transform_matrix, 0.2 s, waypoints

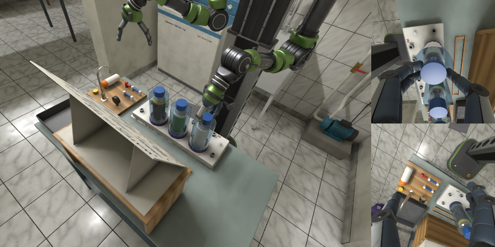R 319 -419 305, 0 0 -100, -61 79 0, 126, tips 0 -75 145, 12 74 146, -12 74 146. L 433 97 230, 0 0 -100, 99 -16 0, 41, tips 0 32 145, 12 -27 147, -12 -27 147. Base. Camera 907 275 750, -57 -32 -76, -60 79 12
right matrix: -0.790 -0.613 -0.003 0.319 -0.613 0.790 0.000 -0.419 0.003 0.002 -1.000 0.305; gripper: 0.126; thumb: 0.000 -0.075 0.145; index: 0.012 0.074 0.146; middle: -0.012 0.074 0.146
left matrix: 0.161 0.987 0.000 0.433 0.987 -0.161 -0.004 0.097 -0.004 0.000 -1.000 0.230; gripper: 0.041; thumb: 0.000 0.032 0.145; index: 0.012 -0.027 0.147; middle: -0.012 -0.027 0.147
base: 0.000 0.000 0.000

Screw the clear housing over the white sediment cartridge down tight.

right matrix: -0.790 -0.613 -0.003 0.319 -0.613 0.790 0.000 -0.420 0.003 0.002 -1.000 0.304; index: 0.012 0.073 0.146; middle: -0.012 0.073 0.146
left matrix: 0.156 0.988 0.001 0.433 0.988 -0.156 -0.006 0.096 -0.006 0.002 -1.000 0.231; gripper: 0.062; thumb: 0.000 0.041 0.145; index: 0.012 -0.040 0.146; middle: -0.012 -0.039 0.146
base: 0.000 0.000 0.001
